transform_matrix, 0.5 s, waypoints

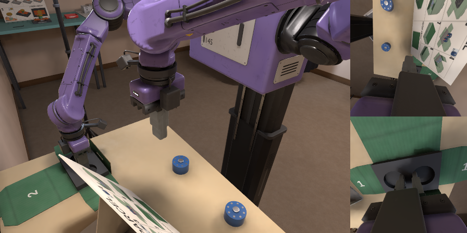R 565 -129 22, 0 0 -100, 14 -99 0, 21. L 420 146 284, 0 0 -100, 99 15 0, 0. Base. Camera 601 490 589, -44 -69 -57, -85 53 1
right matrix: 0.989 0.145 0.001 0.565 0.145 -0.989 0.002 -0.129 0.001 -0.002 -1.000 0.022; gripper: 0.021
left matrix: -0.149 0.989 0.001 0.420 0.989 0.149 -0.001 0.146 -0.001 0.001 -1.000 0.284; gripper: 0.000
base: 0.000 0.000 0.000

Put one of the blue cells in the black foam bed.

right matrix: 0.989 0.146 0.003 0.563 0.146 -0.989 0.005 -0.128 0.003 -0.004 -1.000 0.055; gripper: 0.046
